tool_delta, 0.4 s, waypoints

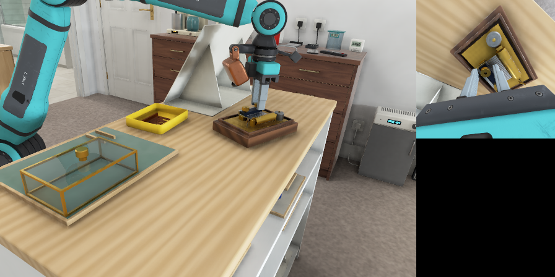R 154 261 806, 0 100 0, 24 0 -97, 32. Camera 334, 2 42 91, 100 -5 0

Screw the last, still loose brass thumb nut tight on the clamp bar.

R500499501500501487501
